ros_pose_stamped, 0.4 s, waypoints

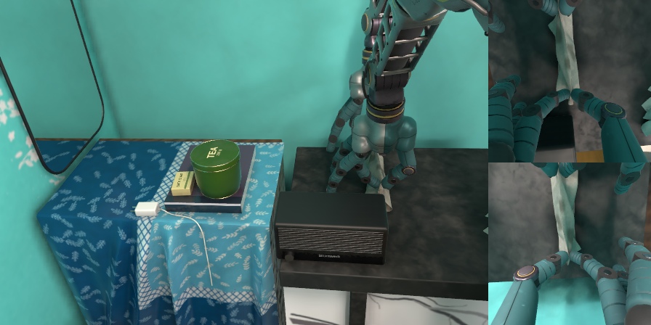R 333 -755 1024, 0 20 -98, 100 -6 -1, 0, tips 0 -17 233, 37 124 232, 0 11 236, -37 124 233. L 327 -561 1025, -4 -20 -98, -99 10 1, 0, tips 0 17 233, 37 -124 233, 0 -11 236, -37 -124 232. Camera 444 443 1770, 20 -81 -56, -98 -17 -10
right_pose: {position: {x: 0.3330, y: -0.7549, z: 1.0243}, orientation: {x: -0.726, y: -0.680, z: -0.066, w: 0.073}}
right_gripper: {position: 0.0000}
right_thumb: {thumb_x: 0.0000, thumb_y: -0.0169, thumb_z: 0.2332}
right_index: {index_x: 0.0368, index_y: 0.1236, index_z: 0.2321}
right_middle: {middle_x: 0.0000, middle_y: 0.0107, middle_z: 0.2362}
right_ring: {ring_x: -0.0368, ring_y: 0.1241, ring_z: 0.2326}
left_pose: {position: {x: 0.3267, y: -0.5606, z: 1.0252}, orientation: {x: 0.668, y: -0.737, z: 0.064, w: 0.082}}
left_gripper: {position: 0.0000}
left_thumb: {thumb_x: 0.0000, thumb_y: 0.0174, thumb_z: 0.2330}
left_index: {index_x: 0.0368, index_y: -0.1240, index_z: 0.2326}
left_middle: {middle_x: 0.0000, middle_y: -0.0106, middle_z: 0.2360}
left_ring: {ring_x: -0.0368, ring_y: -0.1244, ring_z: 0.2317}

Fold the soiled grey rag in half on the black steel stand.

right_pose: {position: {x: 0.2983, y: -0.7554, z: 0.9974}, orientation: {x: -0.726, y: -0.680, z: -0.066, w: 0.070}}
right_thumb: {thumb_x: 0.0000, thumb_y: -0.0049, thumb_z: 0.2282}
right_index: {index_x: 0.0369, index_y: 0.1236, index_z: 0.2319}
right_middle: {middle_x: 0.0000, middle_y: -0.0058, middle_z: 0.2296}
right_ring: {ring_x: -0.0369, ring_y: 0.1241, ring_z: 0.2328}
left_pose: {position: {x: 0.2944, y: -0.5609, z: 0.9985}, orientation: {x: 0.668, y: -0.737, z: 0.065, w: 0.081}}
left_thumb: {thumb_x: 0.0000, thumb_y: -0.0007, thumb_z: 0.2254}
left_index: {index_x: 0.0369, index_y: -0.1230, index_z: 0.2324}
left_middle: {middle_x: 0.0000, middle_y: 0.0160, middle_z: 0.2234}
left_ring: {ring_x: -0.0369, ring_y: -0.1245, ring_z: 0.2316}
